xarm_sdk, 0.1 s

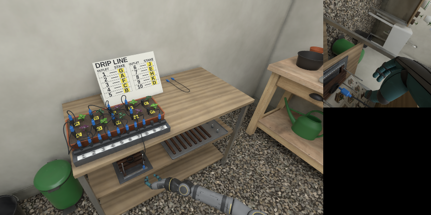R 630 66 643, 92 8 -37, -9 100 0, 31, tips 12 18 104, 18 61 105, 3 61 105. Base. Camera 153 214 1544, 71 -31 -63, -40 -92 0
arm.set_servo_cartesian([629.6, 65.7, 643.3, -179.7, 68.2, -174.7])
arm.set_gripper_position(327)
arm.move_thumb(12.3, 17.5, 104.3)
arm.move_index(17.5, 61.2, 105.1)
arm.move_middle(3.3, 61.1, 105.1)
base.move(0.0, 0.0, 0.0)

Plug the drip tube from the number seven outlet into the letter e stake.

arm.set_servo_cartesian([629.5, 65.8, 636.3, -179.7, 68.2, -174.7])
arm.set_gripper_position(330)
arm.move_thumb(12.4, 17.2, 104.3)
arm.move_index(17.5, 60.6, 105.1)
arm.move_middle(3.4, 60.5, 105.0)
base.move(-0.1, 0.2, 0.0)
